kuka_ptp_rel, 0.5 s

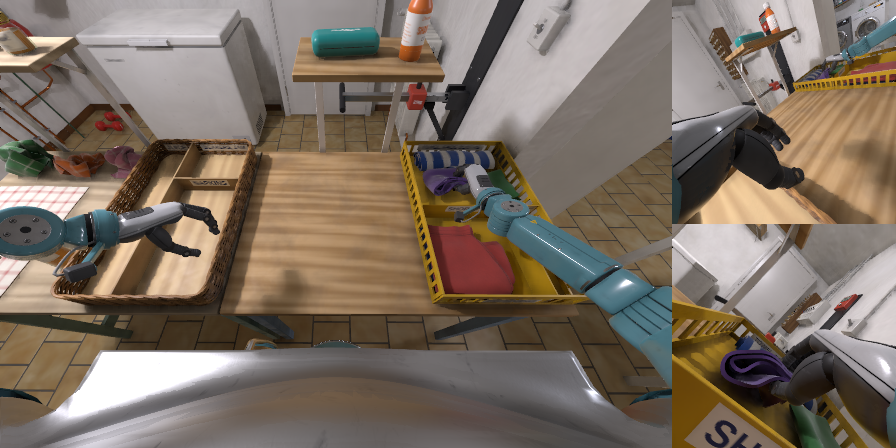R joints 31 49 -46 78 -39 -18 100, 620 -381 62, 61 0 -80, 80 0 61, 10, tips 16 34 124, 21 59 125, 4 59 125. L joints 56 95 -80 126 119 -19 -28, 355 283 162, -2 -39 -92, -84 51 -19, 41, tips 15 -19 125, 21 -75 125, 4 -75 125. Torso joints 341. Base. Head 0 57. Camera 126 0 583, 54 0 -84, 0 -100 0

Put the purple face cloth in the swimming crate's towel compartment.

R: PTP_REL {A1 1.88, A2 1.07, A3 -3.09, A4 0.32, A5 4.28, A6 -0.84, A7 -1.93}
R: GRIP(0.0)
